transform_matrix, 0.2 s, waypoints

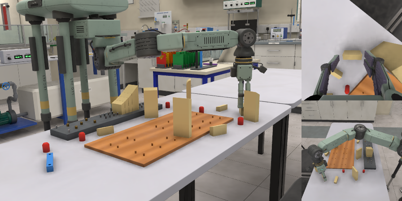R 834 138 801, 0 0 -100, 53 -85 0, 69. Base. Camera 1316 -994 1081, -63 75 -22, 77 64 -4
matrix: 0.850 0.527 -0.002 0.834 0.527 -0.850 -0.001 0.138 -0.002 0.000 -1.000 0.801; gripper: 0.069
base: 0.000 0.000 0.000

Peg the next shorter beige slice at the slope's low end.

matrix: 0.852 0.523 0.002 0.834 0.523 -0.852 0.000 0.137 0.001 0.001 -1.000 0.785
